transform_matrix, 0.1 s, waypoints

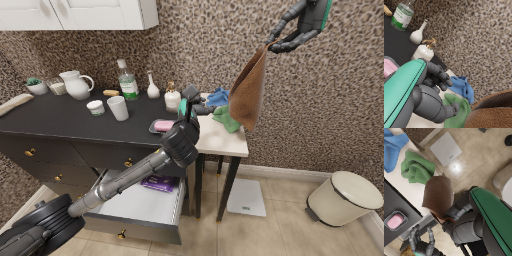R 614 -129 1195, -16 79 -59, 16 -57 -81, 0, tips 13 43 122, 17 56 125, 3 54 125, -12 49 122, -27 51 110. L 558 25 1032, 74 -62 -25, -64 -77 -1, 31, tips 15 -24 124, 21 -70 125, 4 -70 125, -12 -70 122, -28 -73 109. Base. Head 8 32. Camera 156 13 1279, 75 12 -65, 14 -99 -2
right matrix: 0.974 0.163 -0.160 0.614 0.225 -0.570 0.790 -0.129 0.037 -0.806 -0.591 1.195; gripper: 0.000; thumb: 0.013 0.043 0.122; index: 0.017 0.056 0.125; middle: 0.003 0.054 0.125; ring: -0.012 0.049 0.122; little: -0.027 0.051 0.110
left matrix: 0.185 -0.641 0.745 0.558 -0.163 -0.767 -0.620 0.025 0.969 -0.007 -0.246 1.032; gripper: 0.031; thumb: 0.015 -0.024 0.124; index: 0.021 -0.070 0.125; middle: 0.004 -0.070 0.125; ring: -0.012 -0.070 0.122; little: -0.028 -0.073 0.109
base: 0.000 0.000 0.000
head: 0.140 0.558

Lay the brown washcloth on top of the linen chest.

right matrix: 0.974 0.165 -0.155 0.614 0.223 -0.577 0.786 -0.129 0.040 -0.800 -0.599 1.195; thumb: 0.019 0.067 0.110; index: 0.019 0.038 0.118; middle: 0.004 0.046 0.121
left matrix: 0.191 -0.655 0.731 0.565 -0.173 -0.755 -0.632 0.019 0.966 -0.005 -0.258 1.035; gripper: 0.032; index: 0.021 -0.071 0.125; little: -0.028 -0.072 0.109
head: 0.127 0.562
